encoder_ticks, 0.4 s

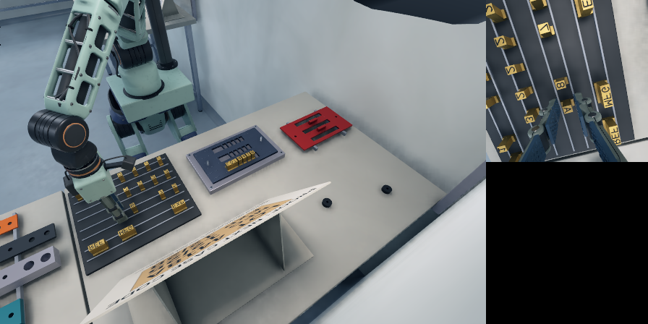R joints -5 38 -44 102 32 53 38, 467 -231 34, 0 0 -100, 100 -1 0, 28. Torso joints 313. Base. Camera 920 -140 618, -54 36 -76, 54 84 1
1994,2478,1550,3207,2411,2654,2476,28,313,0,0,2048

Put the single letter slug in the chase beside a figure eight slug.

1994,2479,1550,3207,2411,2654,2476,13,313,0,0,2048
